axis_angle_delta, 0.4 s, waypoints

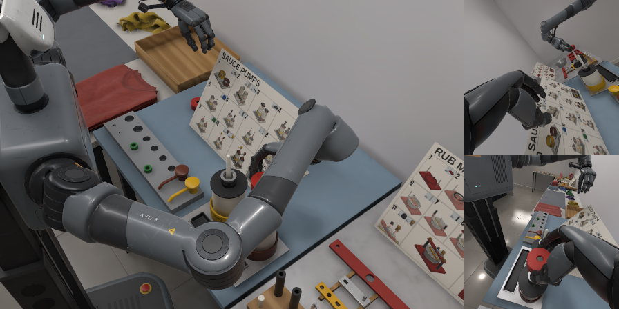R 493 -185 1151, -43 -11 -90, -19 98 -4, 49, tips 16 13 124, 26 79 125, 6 79 125, -14 42 56. L 496 315 1204, 18 -32 -93, -46 81 -37, 34, tips 16 -21 124, 26 -72 125, 6 -72 125, -13 -40 66. Base. Camera 195 -784 1967, 23 63 -74, 94 -35 0

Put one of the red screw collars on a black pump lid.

right position: -0.2 0.0 -1.2; rotation: 0.83 -0.56 -0.04 0.7; gripper: 3.4; thumb: 0.1 1.7 -0.2; index: -0.1 -0.8 -0.1; middle: 0.0 -0.8 -0.1; ring: 0.0 0.0 0.0
left position: 0.0 0.0 0.0; thumb: 0.0 0.1 0.0; index: 0.0 -0.1 0.0; middle: 0.0 0.0 0.0; ring: 0.0 0.0 0.0
base: 0.0 0.0 0.0
